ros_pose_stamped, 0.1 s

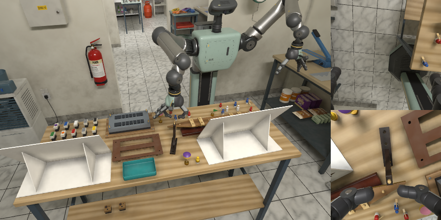R 603 -433 182, 0 0 -100, -37 -93 0, 30, tips 0 -25 128, 23 103 129, 0 23 131, -23 102 129. L 418 342 266, 0 0 -100, 0 -100 0, 126, tips 0 76 145, 23 -102 129, 0 -74 147, -23 -102 129. Base. Camera 1442 -633 850, -80 15 -58, 20 98 -3
right_pose: {position: {x: 0.6028, y: -0.4326, z: 0.1820}, orientation: {x: -0.982, y: 0.188, z: 0.001, w: 0.001}}
right_gripper: {position: 0.0296}
right_thumb: {thumb_x: 0.0000, thumb_y: -0.0247, thumb_z: 0.1285}
right_index: {index_x: 0.0230, index_y: 0.1028, index_z: 0.1288}
right_middle: {middle_x: 0.0000, middle_y: 0.0226, middle_z: 0.1309}
right_ring: {ring_x: -0.0230, ring_y: 0.1025, ring_z: 0.1290}
left_pose: {position: {x: 0.4177, y: 0.3423, z: 0.2661}, orientation: {x: 1.000, y: 0.000, z: -0.001, w: 0.000}}
left_gripper: {position: 0.1261}
left_thumb: {thumb_x: 0.0000, thumb_y: 0.0755, thumb_z: 0.1450}
left_index: {index_x: 0.0230, index_y: -0.1024, index_z: 0.1292}
left_middle: {middle_x: 0.0000, middle_y: -0.0741, middle_z: 0.1465}
left_ring: {ring_x: -0.0230, ring_y: -0.1024, ring_z: 0.1292}
base: {forward: 0.0000, left: 0.0000, turn_left: 0.000}

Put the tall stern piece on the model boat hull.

right_pose: {position: {x: 0.6031, y: -0.4326, z: 0.1823}, orientation: {x: -0.982, y: 0.188, z: 0.002, w: 0.001}}
right_gripper: {position: 0.0313}
right_thumb: {thumb_x: 0.0000, thumb_y: -0.0272, thumb_z: 0.1325}
right_index: {index_x: 0.0230, index_y: 0.1025, index_z: 0.1291}
right_middle: {middle_x: 0.0000, middle_y: 0.0256, middle_z: 0.1338}
right_ring: {ring_x: -0.0230, ring_y: 0.1026, ring_z: 0.1289}
left_pose: {position: {x: 0.4179, y: 0.3425, z: 0.2660}, orientation: {x: 1.000, y: 0.000, z: -0.001, w: 0.000}}
left_thumb: {thumb_x: 0.0000, thumb_y: 0.0757, thumb_z: 0.1449}
left_index: {index_x: 0.0230, index_y: -0.1031, index_z: 0.1287}
left_ring: {ring_x: -0.0230, ring_y: -0.1031, ring_z: 0.1287}
base: {forward: 0.0000, left: -0.0001, turn_left: 0.000}
